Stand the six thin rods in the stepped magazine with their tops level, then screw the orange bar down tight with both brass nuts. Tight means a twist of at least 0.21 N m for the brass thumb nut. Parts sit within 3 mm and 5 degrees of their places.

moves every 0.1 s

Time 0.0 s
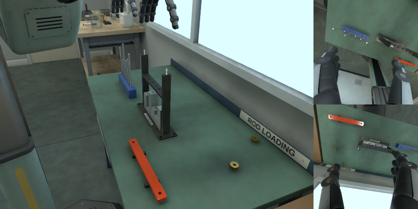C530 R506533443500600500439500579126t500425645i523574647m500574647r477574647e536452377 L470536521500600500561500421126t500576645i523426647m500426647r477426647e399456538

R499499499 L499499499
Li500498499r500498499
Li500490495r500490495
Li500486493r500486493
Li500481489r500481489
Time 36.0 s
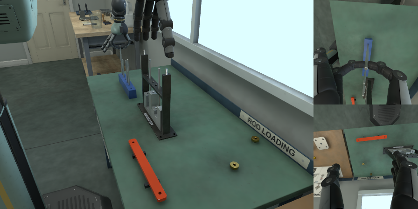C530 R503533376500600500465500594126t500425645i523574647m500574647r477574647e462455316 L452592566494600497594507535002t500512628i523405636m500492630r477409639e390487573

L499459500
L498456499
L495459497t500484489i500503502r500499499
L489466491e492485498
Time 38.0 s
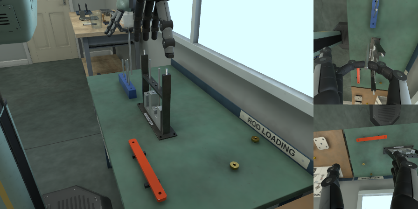C530 R503533376500600500465500594126t500425645i523574647m500574647r477574647e462455316 L475553490494600498594507535002t500512628i523413641m500492630r477416643e430456542

L522494452
L522494453e529498458
L523494453e526498456
L524494457e523500457
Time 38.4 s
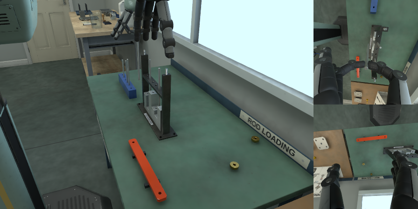C530 R503533376500600500465500594126t500425645i523574647m500574647r477574647e462455316 L486551469493600498594507535002t500512628i523413641m500492630r477416643e443455523

L524495465
L526497481
L526499495
L523500504
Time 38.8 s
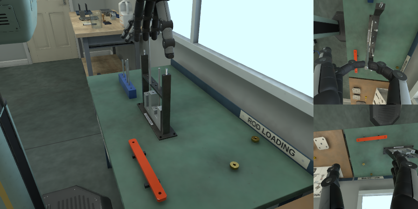C530 R503533376500600500465500594126t500425645i523574647m500574647r477574647e462455316 L498550458493600498594507535002t500512628i523413641m500492630r477416643e449456510

L518500507
L509500505
hold
hold
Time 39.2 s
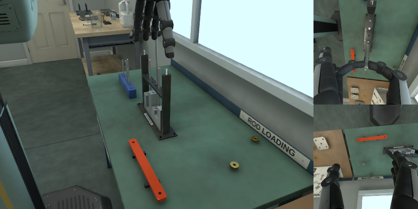C530 R503533376500600500465500594126t500425645i523574647m500574647r477574647e462455316 L503550460493600497594507535002t500512628i523413641m500492630r477416643e450457507

hold
hold
hold
L498499502
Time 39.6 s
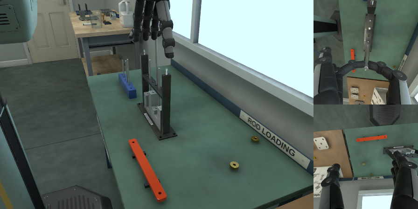C530 R503533376500600500465500594126t500425645i523574647m500574647r477574647e462455316 L503550460494600497594507535002t500512628i523413641m500492630r477416643e450457507

L498499503
hold
hold
hold
L497499501
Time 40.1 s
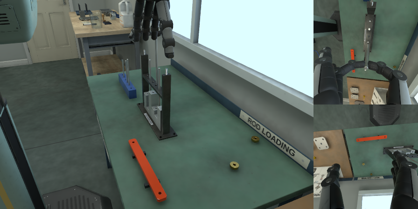C530 R503533376500600500465500594126t500425645i523574647m500574647r477574647e462455316 L503550461494600497594507535002t500512628i523413641m500492630r477416643e450457508

L496500503
L496501504
L496502504
L496502504
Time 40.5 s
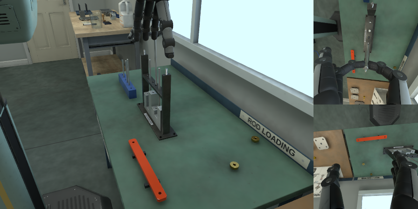C530 R503533376500600500465500594126t500425645i523574647m500574647r477574647e462455316 L502551462494600497594507535002t500512628i523413641m500492630r477416643e450457509

L496502504
L497502503
L498502502
L498503501
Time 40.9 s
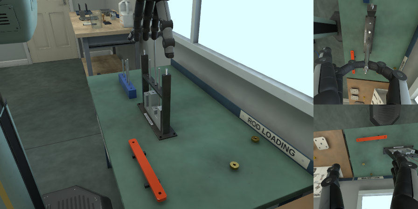C530 R503533376500600500465500594126t500425645i523574647m500574647r477574647e462455316 L501552463494600497594507535002t500512628i523413641m500492630r477416643e450458511

L498503501
L498504501
L498503500
L498502500
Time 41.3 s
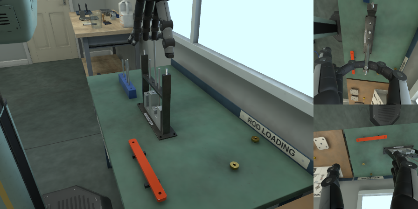C530 R503533376500600500465500594126t500425645i523574647m500574647r477574647e462455316 L501554463494600497594507535002t500512628i523413641m500492630r477416643e450459511

hold
hold
hold
L499508498
L501518495
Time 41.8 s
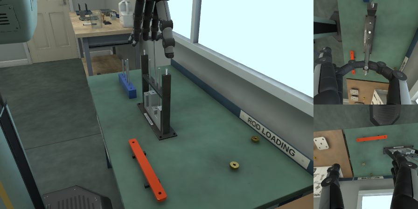C530 R503533376500600500465500594126t500425645i523574647m500574647r477574647e462455316 L501556462494600497594507535002t500512628i523413641m500492630r477416643e451460510

L501526494
L501530495
L500534498
L500535501
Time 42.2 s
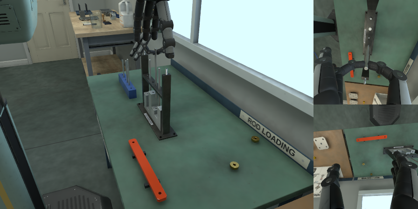C530 R503533376500600500465500594126t500425645i523574647m500574647r477574647e462455316 L503569460493600498594507535002t500512628i523413641m500492630r477416643e455468508

L499528501e506516495
L498519501
L497509500
hold
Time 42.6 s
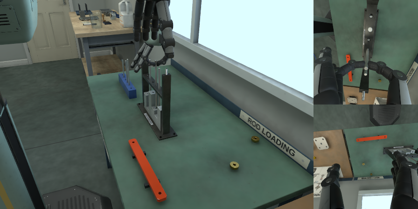C530 R503533376500600500465500594126t500425645i523574647m500574647r477574647e461455316 L502579460493600497594507535002t500512628i523413641m500492630r477416643e456474507

L499499501t500485490i500499499m500525479
L499499501
Li500501500
L499500500i500503501
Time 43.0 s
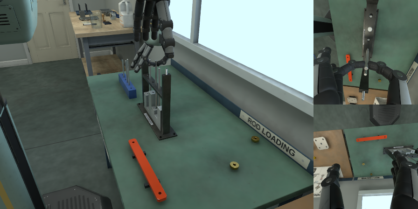C530 R503533376500600500465500594126t500425645i523574647m500574647r477574647e461455316 L503579460494600497594507535002t500512628i523414641m500492630r477416643e456474508

L499501500i500504502
L498503500i500505502
L498504501i500505502
L498505501
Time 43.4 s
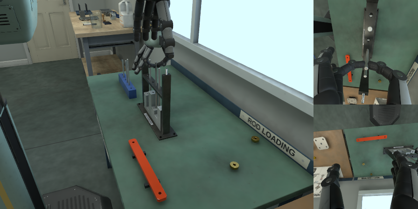C530 R503533376500600500465500594126t500425645i523574647m500574647r477574647e461455316 L503581460494600497594507535002t500512628i523420644m500492630r477416643e457475507

L498506500i500503501
L498505500
L498503500
L498501500
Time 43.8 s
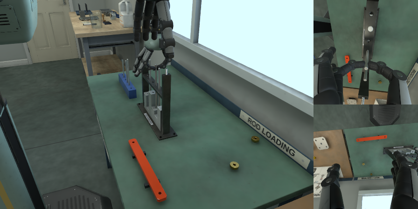C530 R503533376500600500465500594126t500425645i523574647m500574647r477574647e461455316 L502583460494600497594507535002t500512628i523422645m500492630r477416643e457476507

hold
hold
L498500501t500488493m500520485r500496498
L498501501t500496498m500508496r500499499
Lt500501500m500501500r500501500
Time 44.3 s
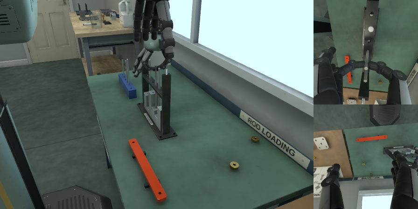C530 R503533376500600500465500594126t500425645i523574647m500574647r477574647e461455316 L502583460494600497594507535002t500513629i523422645m500492631r477415643e457477507

Lm500499500
Lt500501500
L499498501t500501500m500499500r500498500
L499489501t500503500i500495498m500496500r500496498
L498477503t500507500i500489495m500491499r500491495
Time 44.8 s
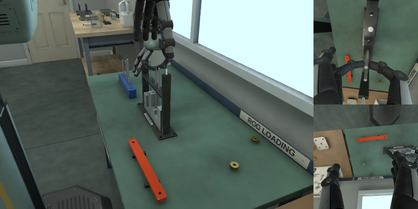C530 R503533376500600500465500594126t500425645i523574647m500574647r477574647e461455316 L503582460494600497594507535007t500515629i523421644m500490631r477415642e457476507

L493467511t500507500i500486492m500491500r500488492
L487463522t500504500i500487492m500494500
L481472534t500501500i500487491m500498500r500493494
L476485543i500490493r500495495
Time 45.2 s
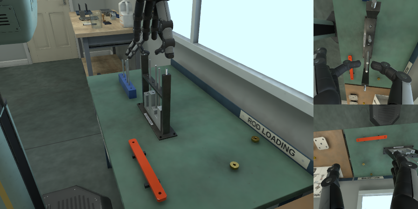C530 R503533376500600500465500594126t500425645i523574647m500574647r477574647e461455316 L498568469494600497594506535021t500520629i523404635m500482631r477404635e451466518

L474494546i500493495r500494495e478490537
L474499545
L474501543
L475503544i500498498
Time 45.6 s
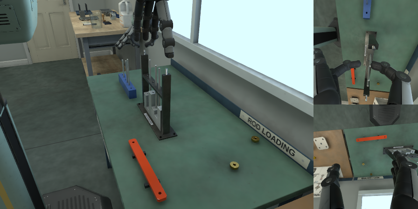C530 R503533376500600500465500594126t500425645i523574647m500574647r477574647e461455316 L488567489494600497594506535021t500520629i523399631m500482630r477397629e440463535

L476507545
L475513546e476504528
L476518542
L476522540e478518527
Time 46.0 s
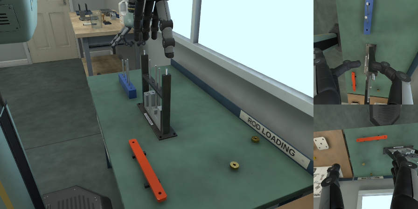C530 R503533376500600500465500594126t500425645i523574647m500574647r477574647e461455315 L478573508494600497594507535021t500520629i523399631m500482630r477398629e429465549

L477526537e479526527
L478530536e480526524
L480531533e481529521
L482530528e483526517
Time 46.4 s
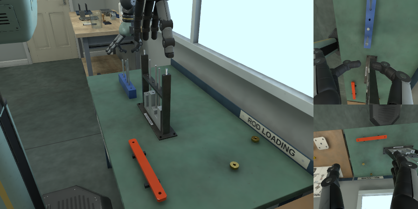C530 R503533376500600500465500594126t500425645i523574647m500574647r477574647e461455315 L469586524494600497594507535021t500520629i523399631m500482630r477398629e419477560

L488526519e493520508
L493523510e499520504
L497520503e502522502
L499517500e502517501
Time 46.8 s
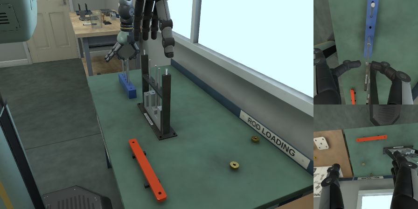C530 R503533376500600500465500594126t500425645i523574647m500574647r477574647e462455315 L466596529493600497594507535021t500520629i523399631m500482630r477398629e416486564

L499510500
hold
hold
hold
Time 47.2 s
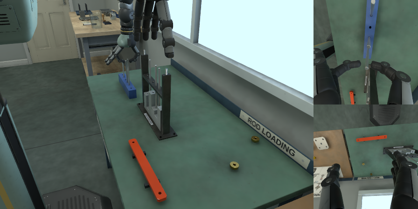C530 R503533376500600500465500594126t500425645i523574647m500574647r477574647e461455316 L466599529494600497594507535021t500520629i523399631m500482630r477398629e417488564

hold
hold
L499499499
hold
L500499499
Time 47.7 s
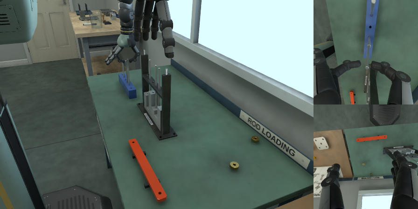C530 R503533376500600500465500594126t500425645i523574647m500574647r477574647e461455316 L466599529494600497594507535021t500520629i523399631m500482630r477398629e417488564

hold
hold
L498500500
L499501500t500497500i500498498m500503500
L499502501t500495500m500505500
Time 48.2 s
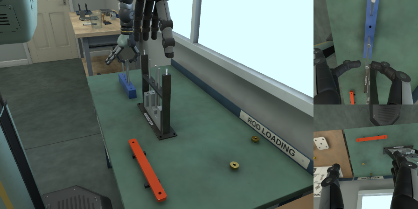C530 R503533376500600500465500594126t500425645i523574647m500574647r477574647e461455316 L466599529494600497594507535019t500520629i523399631m500482630r477398629e417488563

L500502501
Lt500496500m500505500
L499500500t500497500m500505500
L499500500t500497500m500505500
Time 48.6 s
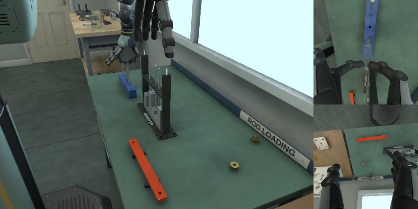C530 R503533376500600500465500594126t500425645i523574647m500574647r477574647e461455316 L466600529494600497594507535009t500515629i523400631m500488631r477398629e417488563

Lt500496500m500505500
Lt500496500m500505500
Lt500495496i500499499m500509494r500501501
Lt500490492i500502502m500518486r500504503
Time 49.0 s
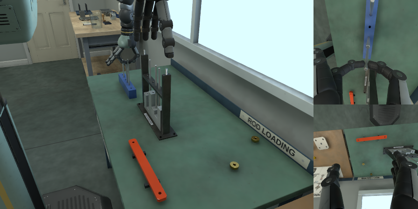C530 R503533376500600500465500594126t500425645i523574647m500574647r477574647e461455316 L466600529494600497594507535003t500512629i523400632m500492630r477398630e417488563

Lt500485488i500505504m500524479r500507506
Lt500486490i500507505m500523482r500506505
L498494500t500484490i500507505m500525482r500506505
L498486500i500507505r500506505
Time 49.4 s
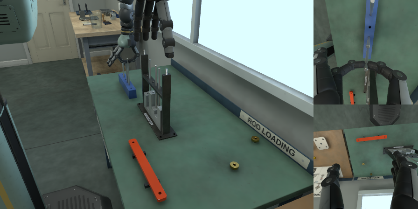C530 R503533376500600500465500594126t500425645i523574647m500574647r477574647e461455316 L466599529494600497594507535002t500512628i523408638m500492630r477406636e417488563

L499475499i500507504m500525481r500506504
L498466499500499501500i500506504
L499460499i500505503r500504502
L500458498i500505503r500505503
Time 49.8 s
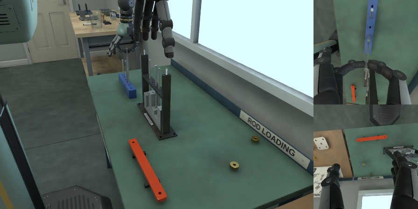C530 R503533376500600500465500594126t500425645i523574647m500574647r477574647e461455316 L466584529494600497593507535002t500512629i523415642m500492630r477412640e414481564

L502461490i500503501r500505503
L507466478r500505503e512480489
L512472467i500502501e522480483
L515478460i500504502e528477476
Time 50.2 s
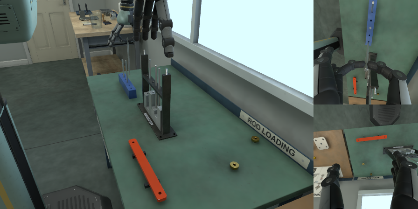C530 R503533376500600500465500594126t500425645i523574647m500574647r477574647e462455316 L470570518493600497593507535002t500512629i523418644m500492630r477417643e417473561

L516481456e530478472
L515480455
L514480456
L514480456e526488471
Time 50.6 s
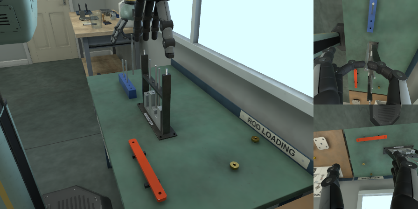C530 R503533376500600500465500594126t500425645i523574647m500574647r477574647e461455316 L477562498493600498593507536002t500512629i523421645m500492630r477417644e429465549

L516482459e524481466
L518485465e521482466
L521488475
L523492487
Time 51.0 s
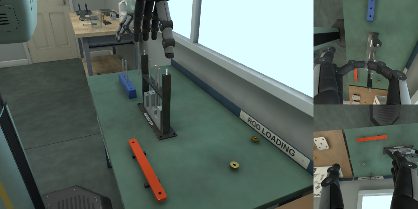C530 R503533376500600500465500594126t500425645i523574647m500574647r477574647e462455316 L486556484493600498593508535002t500512629i523421645m500492630r477417644e438459535

L522496498
L518499505
L512499505
L504499503
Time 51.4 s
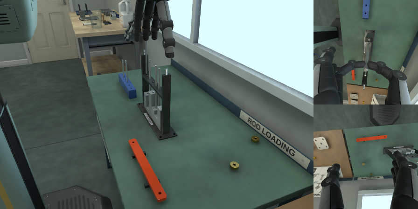C530 R503533376500600500465500594126t500425645i523574647m500574647r477574647e462455316 L493556485493600497593508535002t500512629i523421645m500492630r477417644e441459530

L499499501
hold
L499499500500500499500
hold
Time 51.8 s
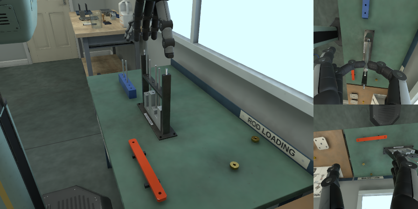C530 R503533376500600500465500594126t500425645i523574647m500574647r477574647e461455315 L493556485494600497593507535002t500512629i523421645m500492630r477417644e441459530

hold
L498499501
hold
L497499501
L497499502
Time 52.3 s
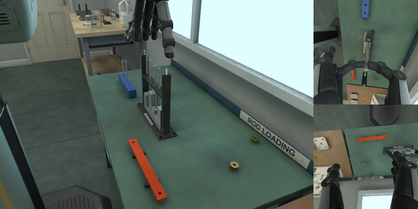C530 R503533376500600500465500594126t500425645i523574647m500574647r477574647e461455316 L493556485494600497593507535002t500512629i523421645m500492630r477417644e441459530

hold
L498499501
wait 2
L498500499
L498501498
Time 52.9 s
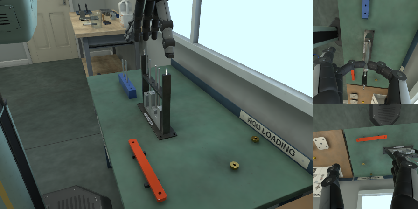C530 R503533376500600500465500594126t500425645i523574647m500574647r477574647e461455316 L493556485494600497593507535002t500512629i523421645m500492630r477417644e441459531

L499502498
L500502498
L500502499
L499502499
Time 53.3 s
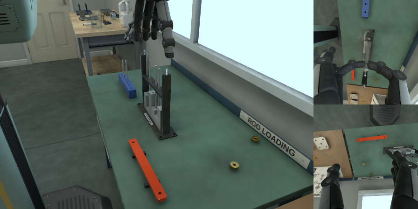C530 R503533376500600500465500594126t500425645i523574647m500574647r477574647e461455316 L493557484494600497593507535002t500512629i523421645m500492630r477417644e442460530

L498502500
L498503501
L499504501
L499504500
